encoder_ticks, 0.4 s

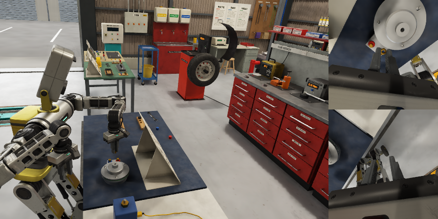R joints 111 87 -77 131 -66 114 -110, 263 -332 231, 0 0 -100, -35 -94 0, 29. L joints 89 15 -81 101 91 -99 45, 381 -2 136, 0 0 -100, -67 -75 0, 12. Torso joints 397. Base. Camera 657 -1073 886, -2 91 -41, 100 5 6
3308,3040,1168,3543,1300,3342,793,29,3063,2218,1129,3200,3084,919,2555,12,397,0,0,2048

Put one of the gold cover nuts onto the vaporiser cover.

3303,3044,1164,3548,1294,3335,791,29,3077,2040,1107,2980,3063,943,2512,10,401,0,0,2048
